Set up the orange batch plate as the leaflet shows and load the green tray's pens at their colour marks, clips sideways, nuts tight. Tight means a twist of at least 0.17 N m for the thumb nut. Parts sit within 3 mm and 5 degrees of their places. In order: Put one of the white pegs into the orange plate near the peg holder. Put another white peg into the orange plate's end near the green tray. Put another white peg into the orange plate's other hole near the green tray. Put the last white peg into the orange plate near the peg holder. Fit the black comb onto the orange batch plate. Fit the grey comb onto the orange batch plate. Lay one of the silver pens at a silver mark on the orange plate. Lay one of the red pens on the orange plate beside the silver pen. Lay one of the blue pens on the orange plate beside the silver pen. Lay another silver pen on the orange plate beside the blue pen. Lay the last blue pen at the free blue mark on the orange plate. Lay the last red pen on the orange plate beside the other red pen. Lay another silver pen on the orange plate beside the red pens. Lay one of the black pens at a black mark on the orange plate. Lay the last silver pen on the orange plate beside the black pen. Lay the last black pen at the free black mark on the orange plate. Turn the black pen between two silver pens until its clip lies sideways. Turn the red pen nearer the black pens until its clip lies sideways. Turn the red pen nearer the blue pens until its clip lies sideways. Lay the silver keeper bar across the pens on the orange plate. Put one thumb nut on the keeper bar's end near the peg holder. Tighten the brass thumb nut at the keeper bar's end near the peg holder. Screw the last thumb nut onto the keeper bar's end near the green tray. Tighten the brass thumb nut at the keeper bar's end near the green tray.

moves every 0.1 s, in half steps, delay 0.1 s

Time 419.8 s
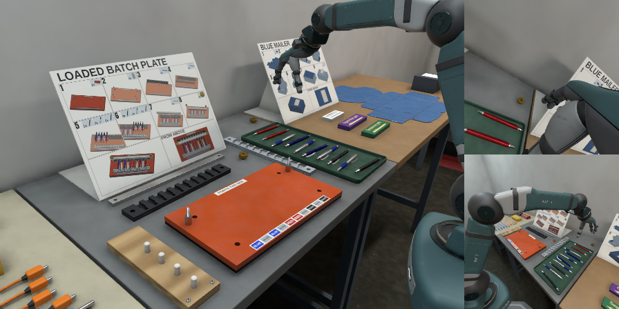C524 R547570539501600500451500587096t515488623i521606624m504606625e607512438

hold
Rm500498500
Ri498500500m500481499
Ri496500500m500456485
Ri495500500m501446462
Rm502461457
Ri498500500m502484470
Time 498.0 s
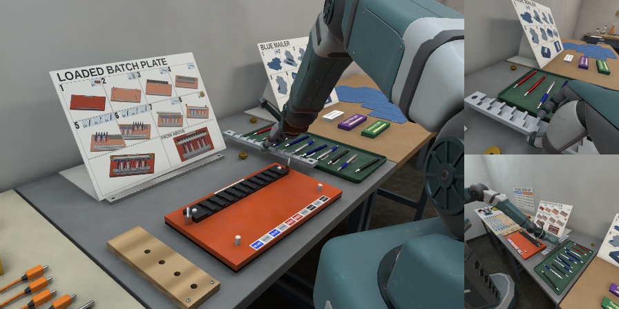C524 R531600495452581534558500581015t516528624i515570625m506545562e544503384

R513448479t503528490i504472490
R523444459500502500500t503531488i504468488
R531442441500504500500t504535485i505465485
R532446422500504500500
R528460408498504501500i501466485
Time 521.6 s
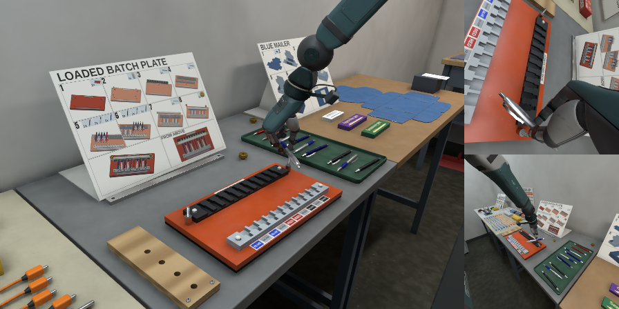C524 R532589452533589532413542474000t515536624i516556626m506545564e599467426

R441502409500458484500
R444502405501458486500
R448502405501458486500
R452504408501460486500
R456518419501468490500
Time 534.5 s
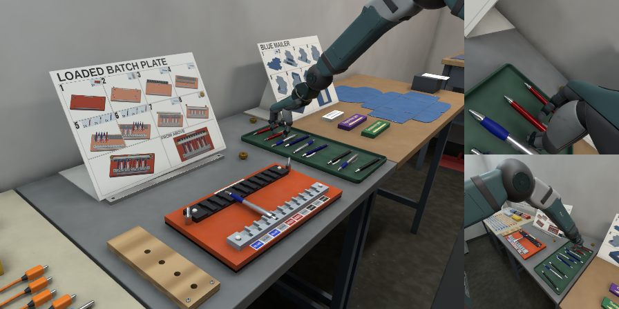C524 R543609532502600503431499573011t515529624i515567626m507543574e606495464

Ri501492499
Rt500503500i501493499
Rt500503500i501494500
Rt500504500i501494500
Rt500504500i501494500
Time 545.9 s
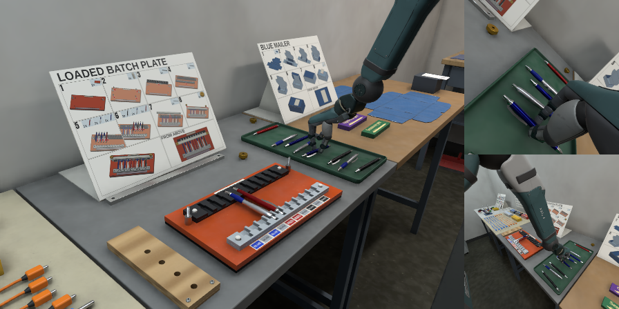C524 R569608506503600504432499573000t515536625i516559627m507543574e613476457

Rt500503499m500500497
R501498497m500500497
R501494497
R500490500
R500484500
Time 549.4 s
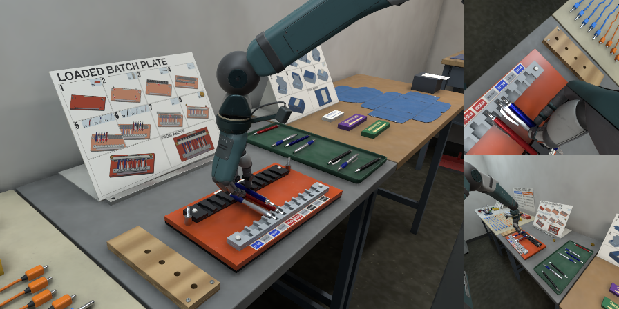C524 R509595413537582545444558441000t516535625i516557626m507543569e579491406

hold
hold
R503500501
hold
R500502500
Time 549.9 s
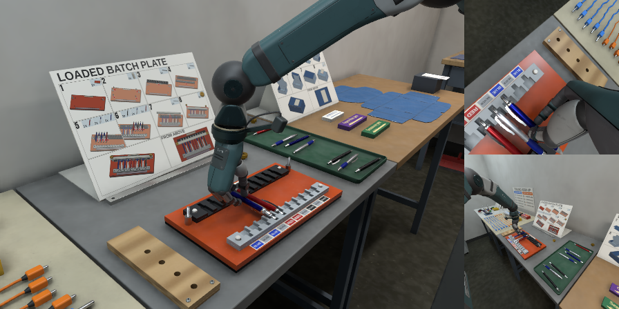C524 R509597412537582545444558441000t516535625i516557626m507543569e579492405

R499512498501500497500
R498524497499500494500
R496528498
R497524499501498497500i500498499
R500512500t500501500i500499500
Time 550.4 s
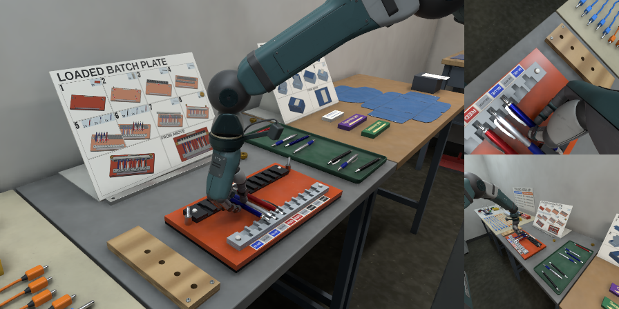C524 R508602412539580545446559441000t516535625i516557626m507543569e577498405

R502504499500500500500t500499500i500501500
Rt500497500i500503500
Rt500495500i499506500
Rt500495500i499508500m500500502
Rt500498500i499508500
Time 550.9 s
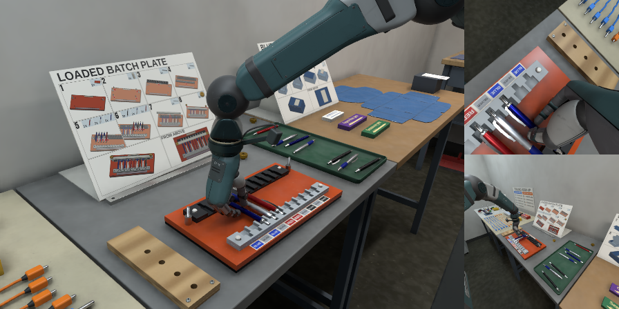C524 R508603412539580545446560440005t515531625i516559625m507543569e577498405

Ri499507500m500500502
Ri499507500m499500502
R500502500m499500502
Ri499506501m500500502
Rm500500502
Ri499506502
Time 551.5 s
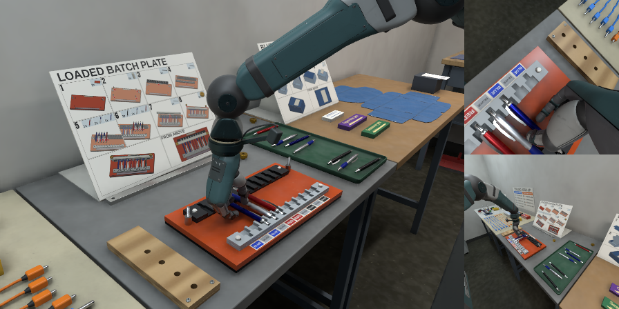C524 R508603412539580545446560440008t515530625i516563624m506543573e577498405

R499498498t500496500i499511502
R495478496i499512502
R492456498i499512501
R497448527500512504500i500502500
R504454564500524512500i500495500
R513474596500536516500i500494500
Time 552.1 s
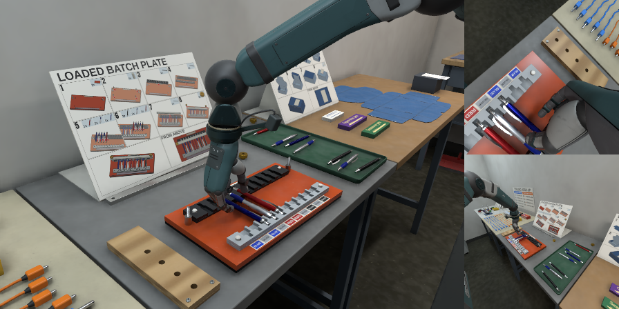C524 R507594415540581543441558444017t515526625i515574626m506543574e580490408

R518490612501542518500
R522498616502544520500
R530500617502544520500
R536498615502544520500
R540498615502544520500
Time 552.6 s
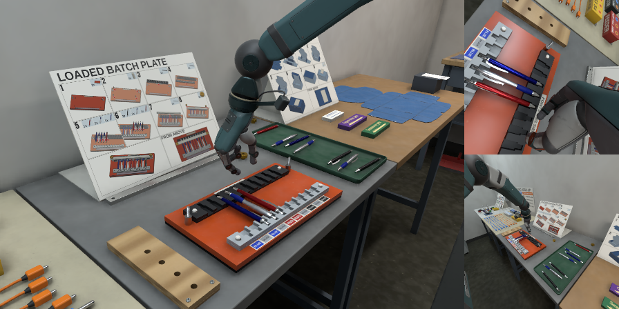C524 R513592445539588527415545473015t515526625i515569626m506543574e587481424

R544498613502542520500
R550498612503542521500
R555498609503542521500
R560498606503542521500
R564500604503542521500
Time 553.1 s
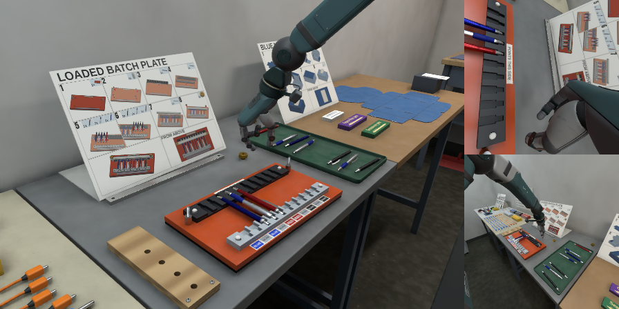C524 R525592474529595514405528511015t515526625i515569626m506543574e597474437

R567500602503542521500
R575500600503542521500
R578500596505542520500
R579502591505540520500
R579508586506536519500
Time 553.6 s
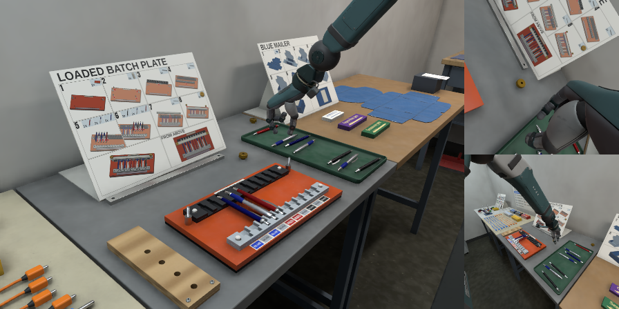C524 R543592500514599508413508549015t515526625i515569626m506543574e608471447

R562524577505526513500
R543538563503518505500
R528540549501510502500
R520532535500506500500
R512518521
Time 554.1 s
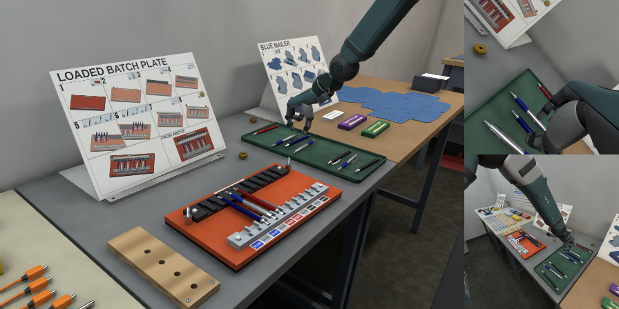C524 R555599517507599508424500565015t515526625i515569626m506543574e611477457

hold
R503500501500500500500
hold
hold
hold
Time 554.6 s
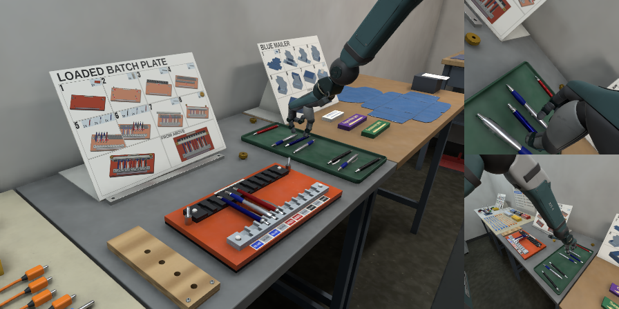C524 R557601518507599508425500566015t515526625i515569626m506543574e611478457

R513510490
R525518479502498499500
R530524476
R528526477
R519528485500500500500
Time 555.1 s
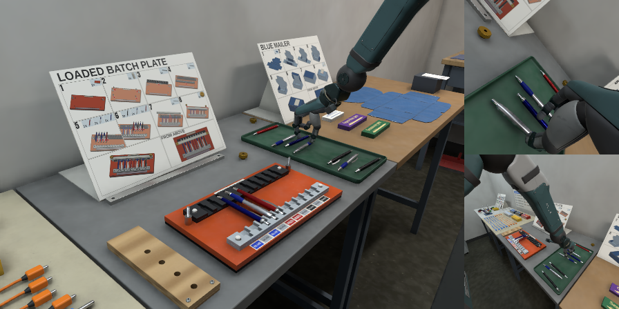C524 R562606514508599509424500565015t515526625i515569626m506543574e612478458

R507524496
R502516499
hold
Ri500499500
Ri500499499
hold
Rt500499499i500499499
R500502500t500505500i500496500
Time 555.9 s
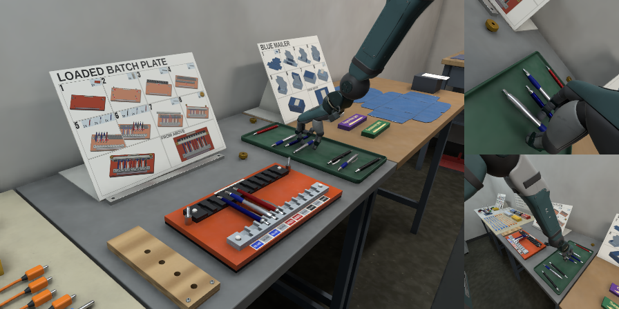C524 R563609513508599510424500565014t515527624i515568625m506543574e611479459

Ri500497500
Rt500504500i500497500
R498502501t500506499i500496500
Rt500507499
Ri500496500
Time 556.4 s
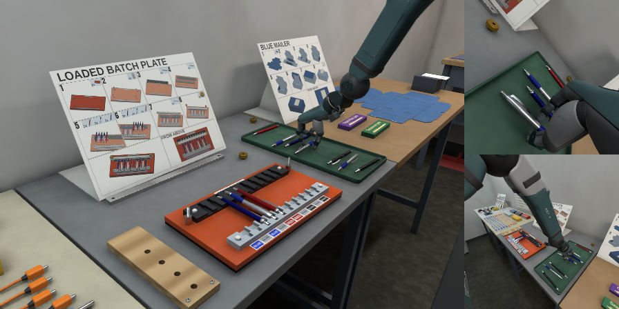C524 R563609513508599509424500565007t515531624i515563625m506543574e611479459

Ri500496500
Rt500504500i500496500
Rt500503500i501495500
Rt500503500i501494500
Rt500504500i501493500
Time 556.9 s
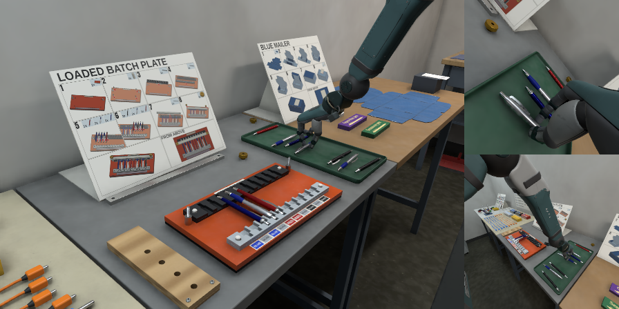C524 R563608513508599510424499565000t515536624i516559626m506543574e611479459

Rt500501500i500496499
Rt500504498i501493497m500500499
Rt501506498i502492497m500500497
Rt501507498i502491497
Rm500500497
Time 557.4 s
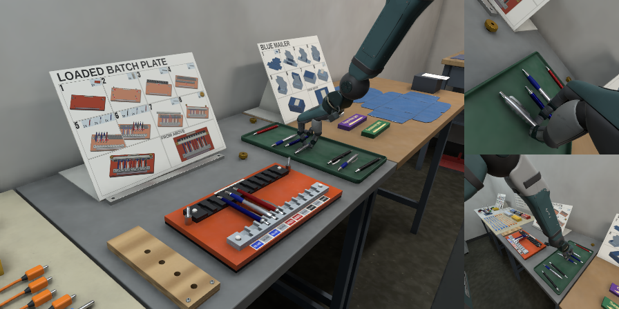C524 R563609513508599510424499565000t515537624i516558626m506544572e611479459

R501500497m500500497
R501498497m500500497
R500494500
R500488500m500500497
R500484500
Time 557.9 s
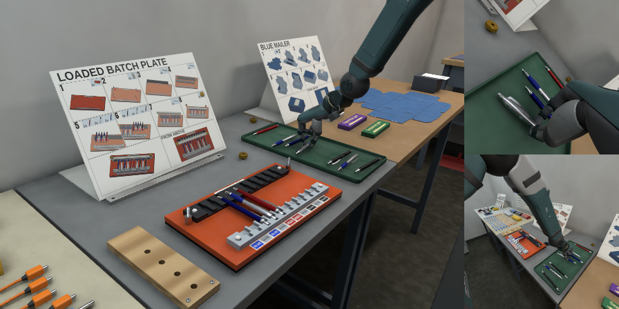C524 R563607513508599510424500565000t515537624i517557626m506544568e612478458

R500482500
R500482500m500501498
R500488500
hold
hold
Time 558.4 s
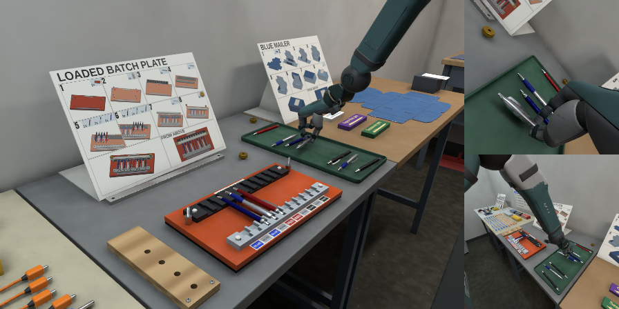C524 R563604513508599510424500565000t515537624i517557626m506545565e613476457

R500476500
R496454493499498498500
R480448472499488494500
R463454447499476489500
R450464427498470485500
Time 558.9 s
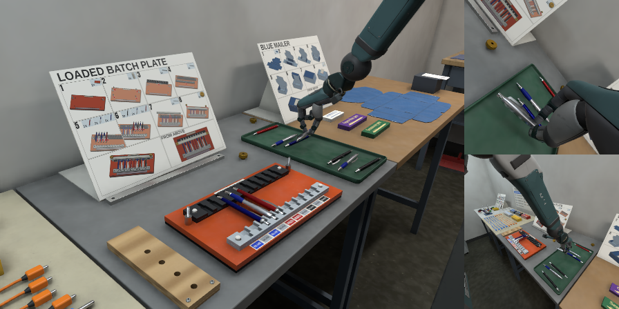C524 R559594507511599510419503558000t515537624i517557626m506545565e614469450

R445472416497466483500
R445474412497464483500
R446476409497462483500
R440484410497462483500
R432492412497462483500
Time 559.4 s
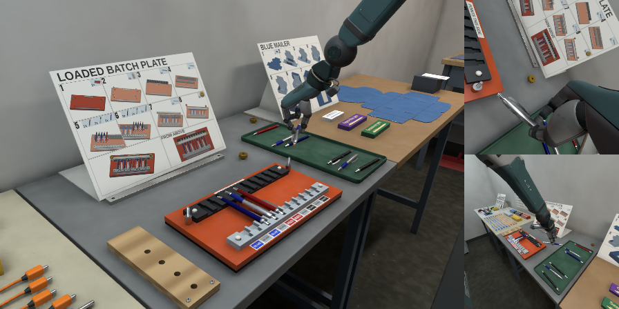C524 R546587484523596514406518527000t515537624i517557626m506545565e609464439

R426498415497460483500
R426500415499460482500
R432500412500460484500
R434500409501462486500
R439502406500462484500
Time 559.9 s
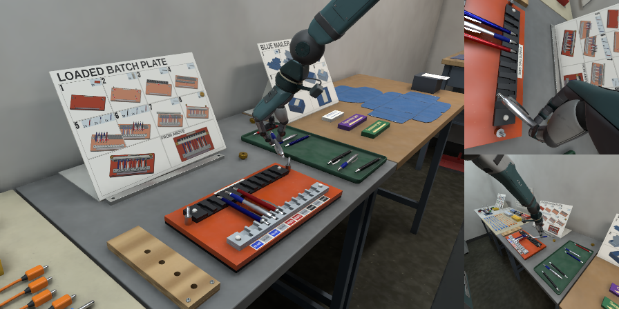C524 R526587460531592525407535488000t515537624i517557626m506545565e598469429

R442502406500462484500t502507498
R446500404501462486500
R451500401501462486500
R456500398501462486500
R461502398502462487500
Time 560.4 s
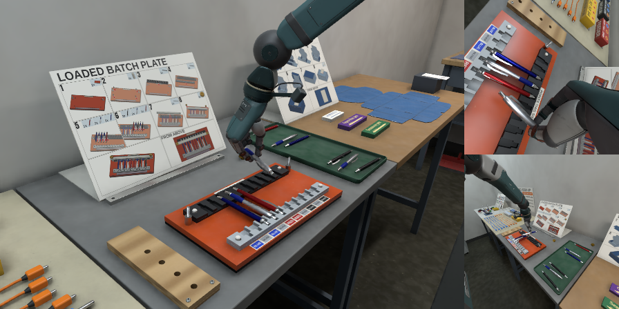C524 R514587437532587536421546459000t516537624i517557626m506545565e589476417

R463504399502462487500
R467508401500464488500
R468524415501472493500
R471540433500482496500
R476544454499490498500
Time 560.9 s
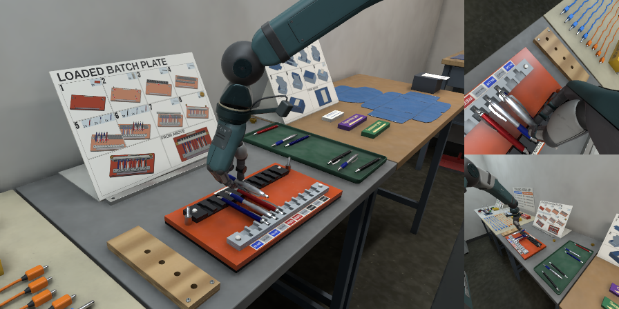C524 R505592413528584546440553440000t516537624i517557626m506545565e581487406

R481536467500494500500
R492518482
R499504494
R500500500
hold
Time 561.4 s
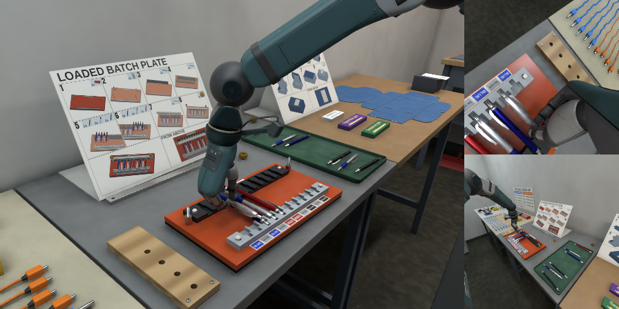C524 R502597409527584547442553438000t516537624i517557626m506545565e579492404

R500502500
R500514500
R500526500
R499528498
R499522498t500506498i500494498
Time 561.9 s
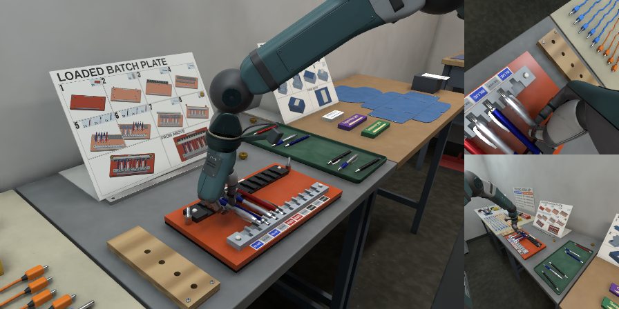C524 R502601409527584547442553438000t516537624i517557626m506545565e578495404

R502514499t500502500i500498500
Rt500499500i500501500
Rt500497500i500504500
Rt500495500i500506500
Rt499494500i499507500m500500502
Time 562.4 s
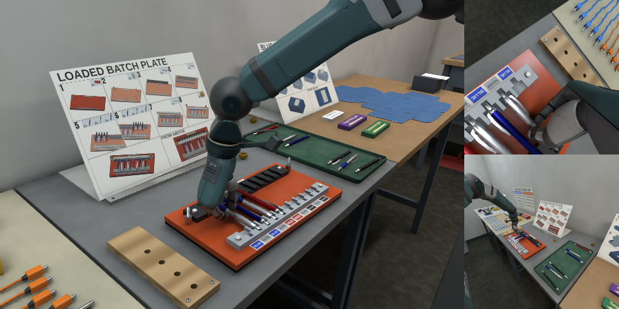C524 R502603409527584547442553438003t516533625i516558625m506545565e577496404

Rt500497500i499508500m500497505
Ri498508500m500498505
Rt499500500m500500503
Rm500500502
Ri499506502m500500502
Rm500500502
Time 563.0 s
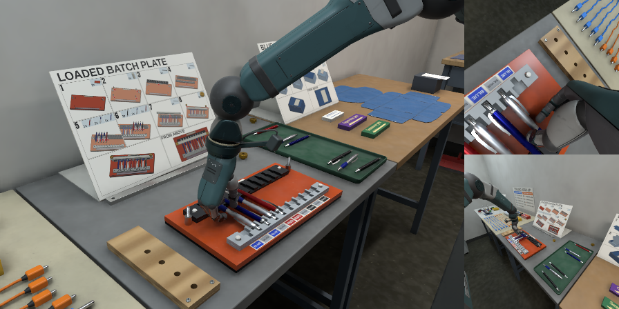C524 R502603409527584547442553438008t515530625i516562624m506543571e577496404

Ri498506502m500500502
R499498498t500496499i498512501m500500502
R495476496500498500500i498513501
R495452499500500500500i499512501m500501502
R496448534499514505500t500498500i500501500
R502458577499530510500i501495500
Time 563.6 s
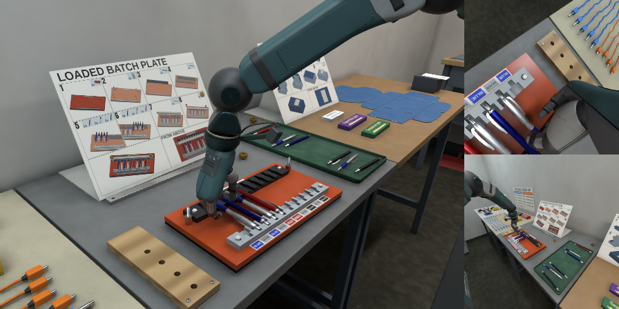C524 R502596409527584546441553439018t515526624i514575626m507543574e579491405

R508476608498542513500i501494500
R512492622497548515500
R518498625497548515500
R524498627497548515500i500499499
R530498626498548517500
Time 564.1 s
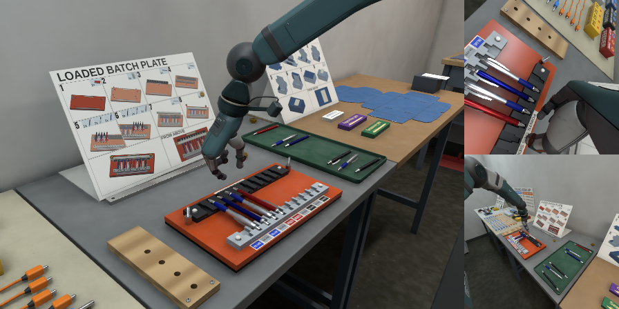C524 R505592439532589532415542467016t514525624i515569626m507544574e585484420

R536498624498548517500i500499500
R542498623498546517500
R549500622498546517500
R554500619499546519500
R557500617499546519500
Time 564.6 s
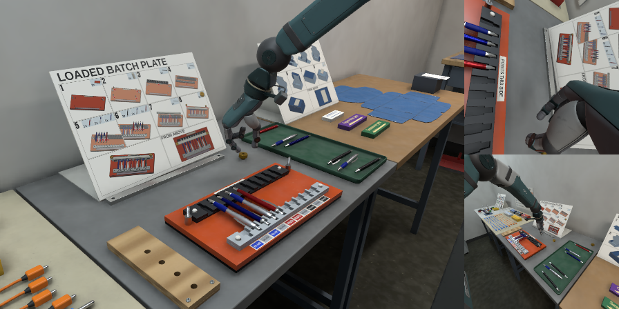C524 R515592471527595515404526508015t514525624i515568626m507544575e593479435

R564498616499546519500
R569498613499546519500
R575500607499544519500
R577500603499544519500
R582500600500544521500
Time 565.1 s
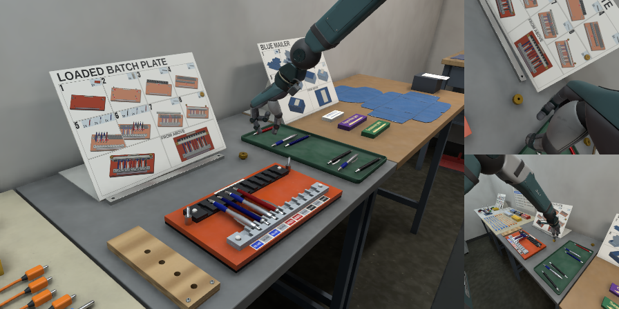C524 R532592500514599504413510548015t514525624i515568626m507544575e603476448

R583504598502540520500
R567522586502530512500
R548540572501520506500
R532542556501512502500
R521534541500508500500
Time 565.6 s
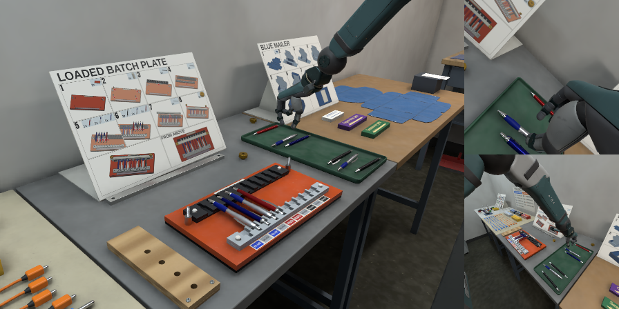C524 R548597522503600502430500572015t514525624i515568626m507544575e610481458

R512520521
hold
hold
hold
R517508493
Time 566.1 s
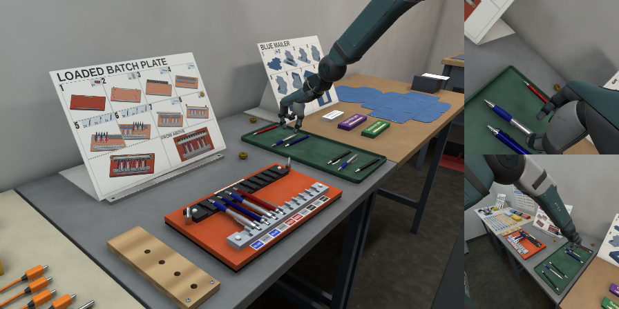C524 R550601526503600502432500573015t515525624i515568626m507544575e610484460

R532516484502502499500
R537522481
R537526484500502500500
R525528491
R510526497
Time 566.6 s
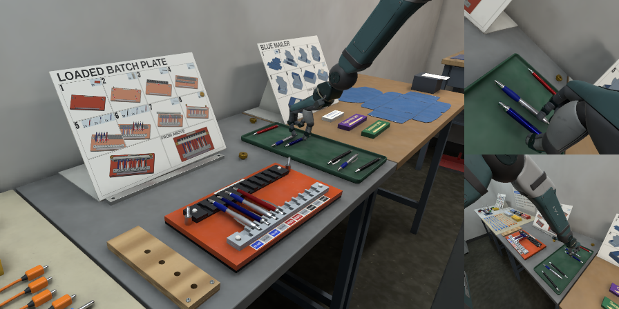C524 R558607522503600503433500574015t515525624i515568626m507544575e611483461

R502516499
R500504500500500500500
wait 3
Rt501504501i500495500
Rt501504500
Rt500505500i500494500
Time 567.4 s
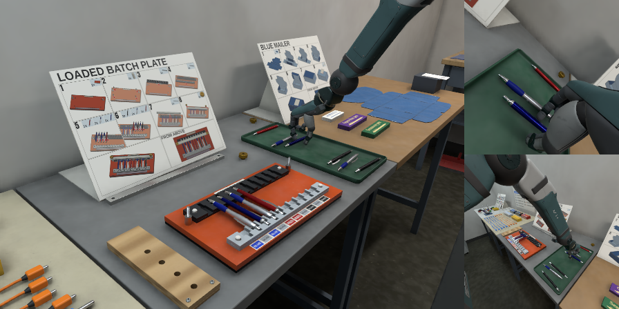C524 R559609522503600503433500574013t515527625i515567626m507544575e611484462

Rt500505500i501493500
Ri501492499
Rt500504500i501491499
Rt500505500i501492499
Rt500505500i501494500
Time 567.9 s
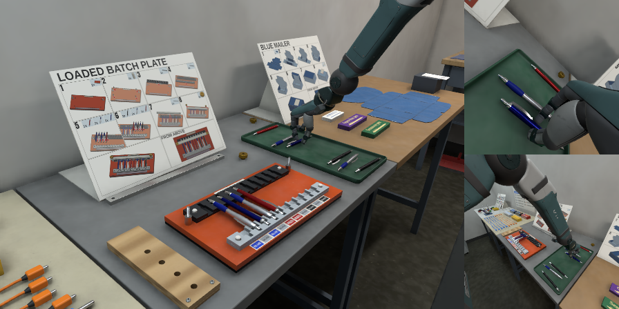C524 R558609522503600503433500574002t515534624i516558626m507544575e611484462

Rt500501500
Rt500503499i501494498m500500498
Rm500500497
Rm500500497
R500500500t501504498m500500497
